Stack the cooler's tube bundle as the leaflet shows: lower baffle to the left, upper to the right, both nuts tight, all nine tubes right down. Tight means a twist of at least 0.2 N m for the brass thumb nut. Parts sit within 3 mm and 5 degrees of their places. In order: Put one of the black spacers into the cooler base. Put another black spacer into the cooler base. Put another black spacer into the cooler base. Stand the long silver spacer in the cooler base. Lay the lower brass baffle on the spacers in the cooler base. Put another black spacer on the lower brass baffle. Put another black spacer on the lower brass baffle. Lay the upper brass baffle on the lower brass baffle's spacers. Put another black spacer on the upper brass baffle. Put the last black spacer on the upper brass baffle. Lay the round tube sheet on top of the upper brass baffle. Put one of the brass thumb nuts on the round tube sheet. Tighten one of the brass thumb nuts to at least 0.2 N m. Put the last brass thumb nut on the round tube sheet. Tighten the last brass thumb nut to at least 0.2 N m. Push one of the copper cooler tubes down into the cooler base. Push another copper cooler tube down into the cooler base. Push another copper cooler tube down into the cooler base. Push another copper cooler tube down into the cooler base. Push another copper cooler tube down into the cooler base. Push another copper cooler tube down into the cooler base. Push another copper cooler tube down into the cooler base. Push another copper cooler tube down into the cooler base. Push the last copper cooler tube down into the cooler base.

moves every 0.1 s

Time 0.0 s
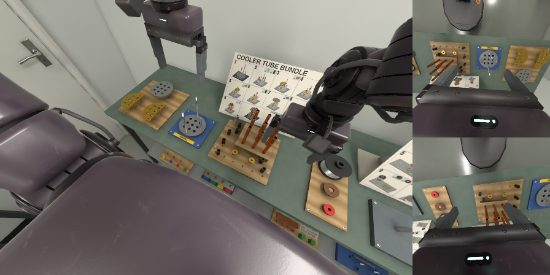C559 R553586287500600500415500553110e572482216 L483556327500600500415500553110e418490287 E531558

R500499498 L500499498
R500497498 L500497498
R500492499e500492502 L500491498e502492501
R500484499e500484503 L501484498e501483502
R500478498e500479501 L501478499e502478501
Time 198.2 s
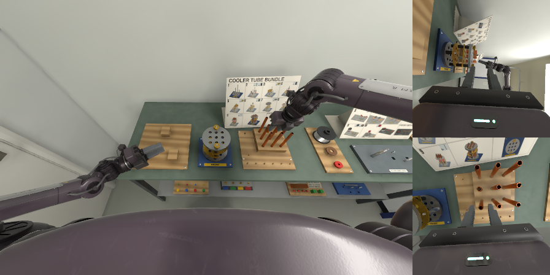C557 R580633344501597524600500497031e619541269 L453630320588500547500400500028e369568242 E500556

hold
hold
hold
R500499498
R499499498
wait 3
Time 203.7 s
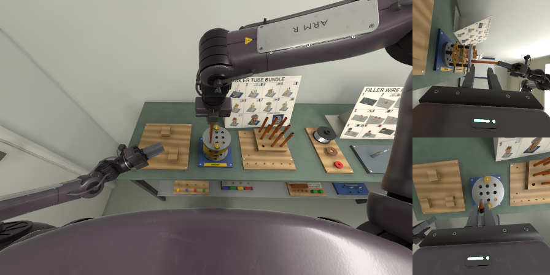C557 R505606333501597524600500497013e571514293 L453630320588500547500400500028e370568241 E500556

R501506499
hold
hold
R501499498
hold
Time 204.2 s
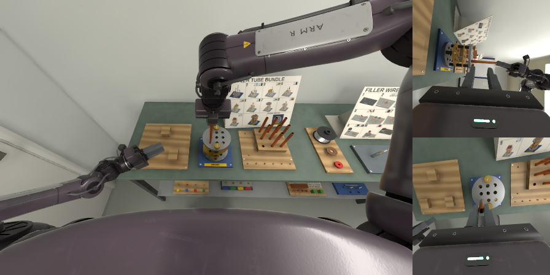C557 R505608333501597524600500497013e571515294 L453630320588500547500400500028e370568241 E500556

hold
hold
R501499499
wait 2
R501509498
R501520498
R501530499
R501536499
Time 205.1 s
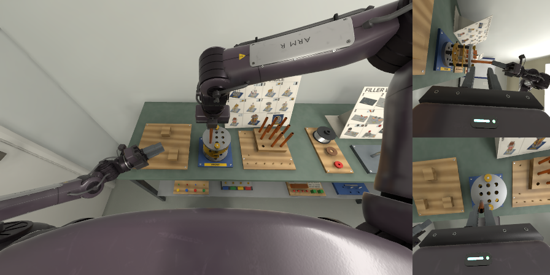C557 R505616333501597524600500497013e570519297 L453630320588500547500400500028e370568242 E500556

R501538499e492519510
R501538499e491518509
R501533499
R501527498
R501521498
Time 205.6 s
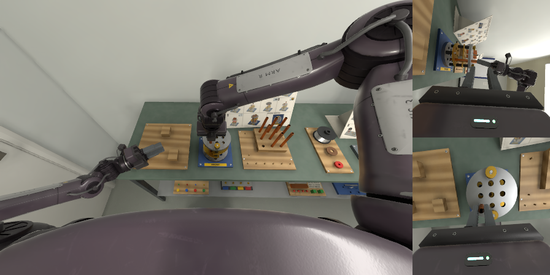C557 R505636333501597524600500497013e566529301 L453630320588500547500400500028e370568241 E500556

R501515499
R501510499
R501507499500500500510
R501504499500500500506
hold
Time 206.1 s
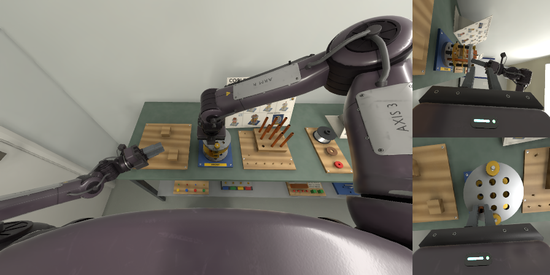C557 R505641333501597524600500497013e565532303 L453630320588500547500400500028e370568241 E500556

hold
hold
hold
hold
hold
hold
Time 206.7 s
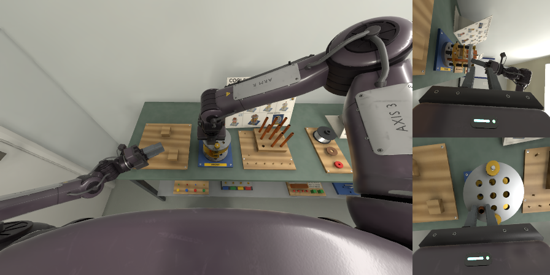C557 R505642333501597524600500497019e565533303 L453630320588500547500400500028e370568241 E500556

R501487499
R504476500500500500511
R520477504
R537484509
R549491514e538491487
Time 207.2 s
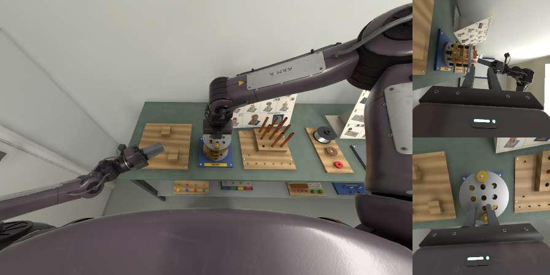C557 R513633335501597524600499497030e574527299 L453630320588500547500400500028e370568241 E500556

R553497516
R553499516e543510486
R553500515501500500500e547520484
R553501515e540518483
R553500516e536517481
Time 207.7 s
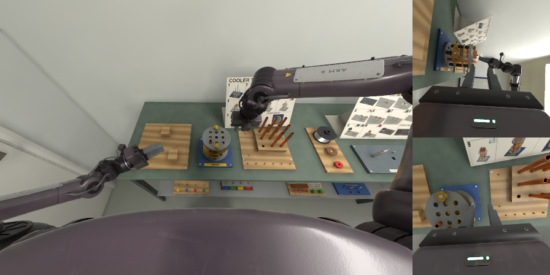C557 R542632344501597524600500497030e597532290 L453630320588500547500400500028e369568241 E500556

R553500515
R554500515500500500500
R553500516e521512483
R551500516e518513485
R543501512e511507490
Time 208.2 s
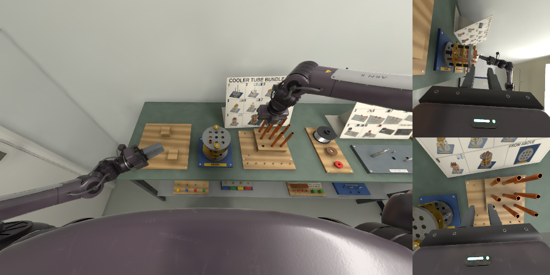C557 R571633353500597524600500497030e611539279 L453630320588500547500400500028e369568241 E500556

R532500509
R519499505
R507499501
R502499499
hold
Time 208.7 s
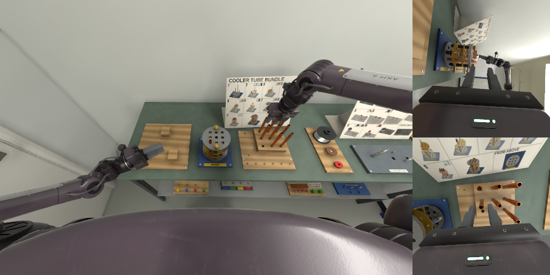C557 R580633356501597524600500497030e613540277 L453630320588500547500400500028e369568241 E500556

R500499499
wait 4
R499499499
hold
hold
hold
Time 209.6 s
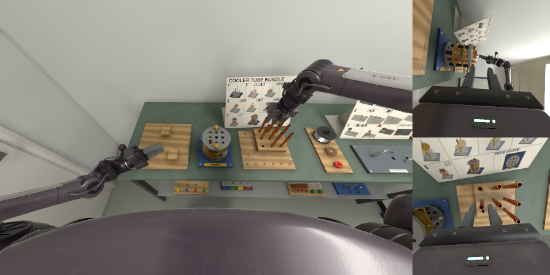C557 R580633356501597524600500497030e612539277 L453630320588500547500400500028e369568241 E500556

R500507498
R501514498
R501516498
R500515499501500500478
R500512499
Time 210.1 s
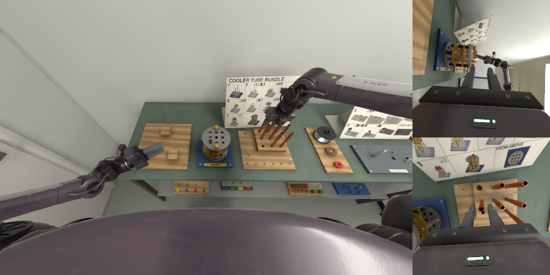C557 R580639356501597524600500497030e612542278 L453630320588500547500400500028e369568241 E500556

R500507499
hold
hold
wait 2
R500499499500500500495
hold
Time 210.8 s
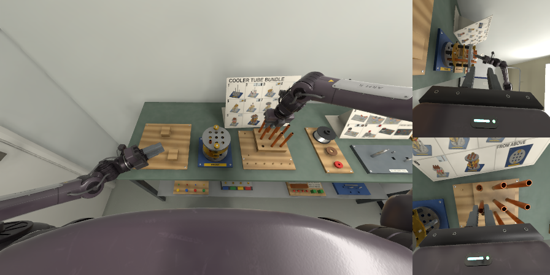C557 R580642356501597524600500497013e612543279 L453630320588500547500400500028e369568241 E500556

hold
R501487499
R501474499
R500462498
R498457497e500482495
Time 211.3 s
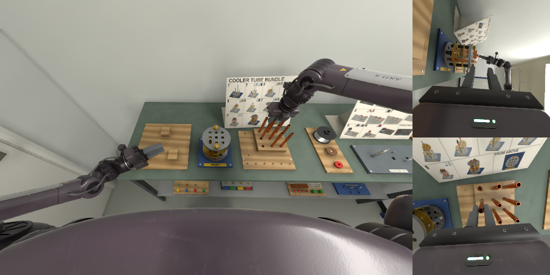C557 R580630355501597525600500497013e613540276 L453630320588500547500400500028e369568241 E500556

R487456496
R474460494
R462469491
R454477489
R450482488
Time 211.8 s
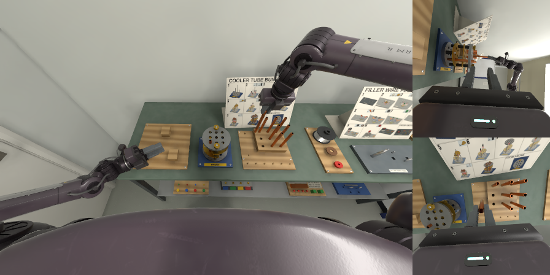C557 R561612352501597525600500497013e609531279 L453630320588500547500400500028e369568241 E500556

R449484487e476487518
R449485487e472480516
R449485488e468478516
R450486488e467481515
R450486487e463479513
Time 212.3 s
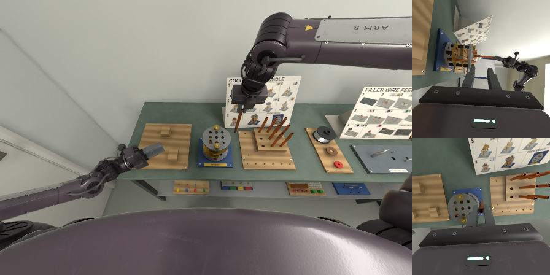C557 R533604346501597524600500497013e594521287 L453630320588500547500400500028e370568241 E500556

R449486487e461481511
R449487488e461488512
R450491488e460492512
R454496488e459488506
R472506492e471494504
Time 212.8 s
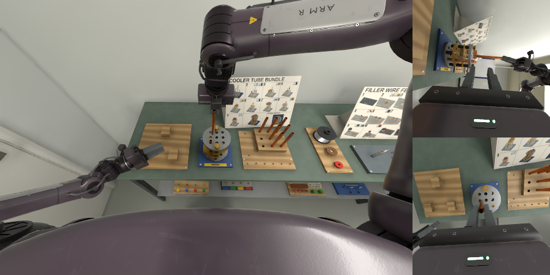C557 R506600340501597524600499497013e572513293 L453630320588500547500400500028e370568241 E500556

R491514496e488504505
R500512498e497506504
R503505499
R502501499
hold
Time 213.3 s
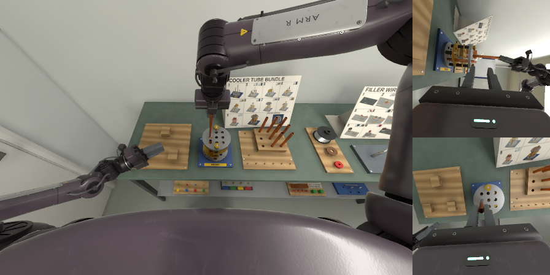C557 R505605340501597524600500497013e569514294 L453630320588500547500400500028e369568241 E500556

hold
hold
hold
hold
R503499499
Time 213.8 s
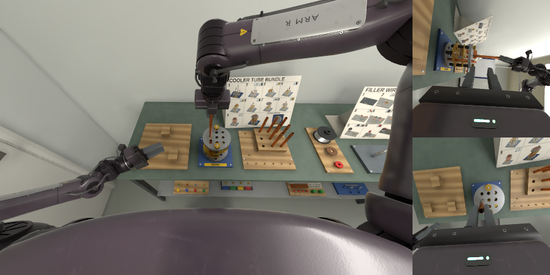C557 R505605340501597524600500497013e569514294 L453630320588500547500400500028e370568241 E500556

R504499499
hold
hold
hold
R500502498
R500505498
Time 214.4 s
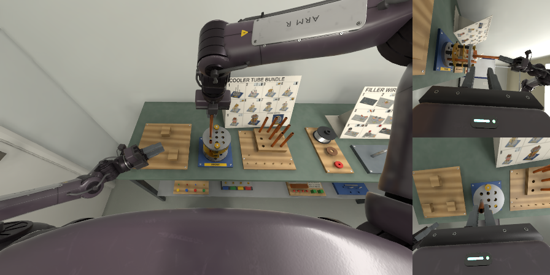C557 R505605340501597524600500497013e569514294 L453630320588500547500400500028e370568241 E500556

R500506499
R501505499
hold
hold
hold
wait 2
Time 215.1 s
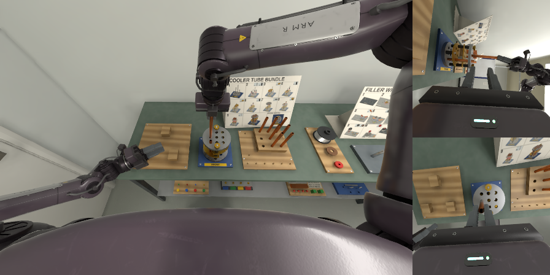C557 R505607340501597524600500497013e569515295 L453630320588500547500400500028e370568241 E500556

R500499499
hold
hold
hold
R501509498
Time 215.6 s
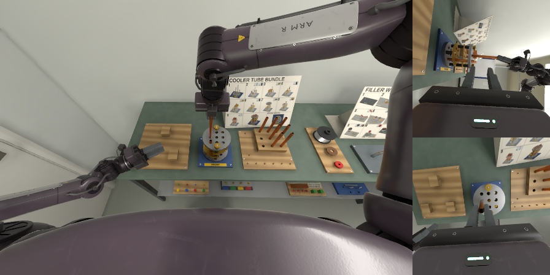C557 R505608340501597525600500497013e569515295 L453630320588500547500400500028e370568241 E500556

R501520498
R501530499
R501536499
R501539499
R502538498e493519509
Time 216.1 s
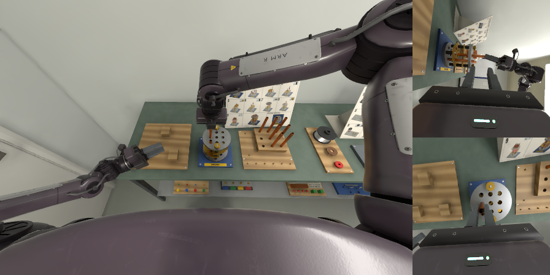C557 R505627340501597524600500497013e567524300 L453630320588500547500400500028e370568241 E500556

R502533498e494516507
R501528498
R501521498
R501515499
R501510499
